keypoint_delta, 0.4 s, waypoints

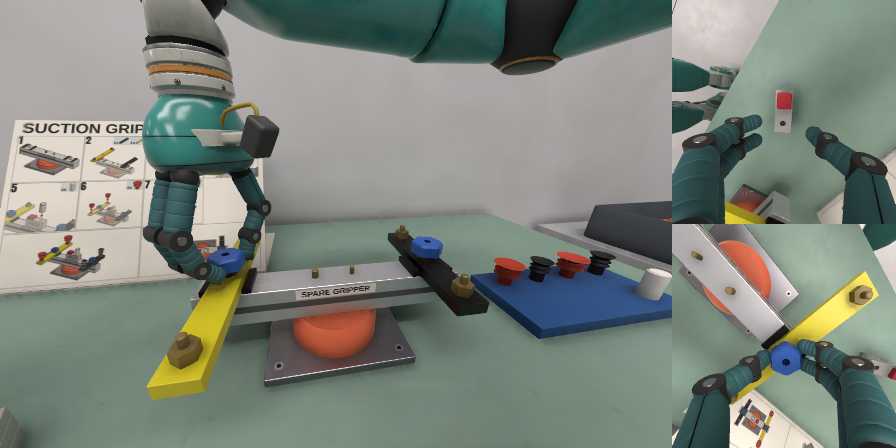R -114 113 211, 1 100 -1, -48 0 -88, 28, tips 0 -22 145, 12 22 146, -12 23 147. L -275 125 83, -1 100 0, -68 -1 74, 48, tips 0 33 146, 12 -32 147, -12 -32 147. Base. Head -24 20. Camera 228, 0 34 94, 100 0 0

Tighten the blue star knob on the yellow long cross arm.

R499500500506500468490500532t500511496i500492498m500489497 L499500500498501504504501497t500500500i500500500m500500500 B500500500
